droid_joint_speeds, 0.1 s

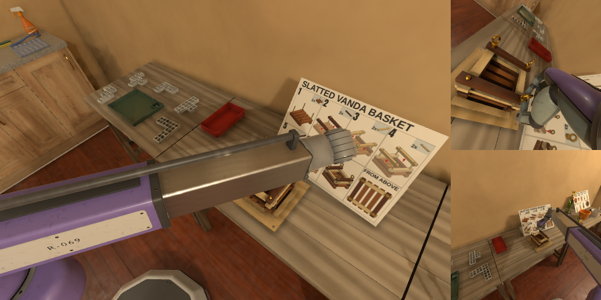R joints 38 81 268 35 -90 -107, 668 -349 878, 1 -1 -100, 41 91 -1, 5, tips 17 29 104, 18 63 105, 6 36 87, -8 32 78, -18 32 70. Torso joints 697. Base. Camera 228 -480 1485, 51 45 -73, 54 -83 -14

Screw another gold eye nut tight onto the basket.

[-0.10, 0.01, 0.100, -0.30, -0.55, -0.86, 1.00, 0.000, 0.000, 0.000, 0.002, -0.014, -0.002, 0.000, 0.000, 0.000, 0.000, 0.000, 0.000, 0.000, 0.000, 0.000, 0.000, 0.000, 0.000, 0.00]
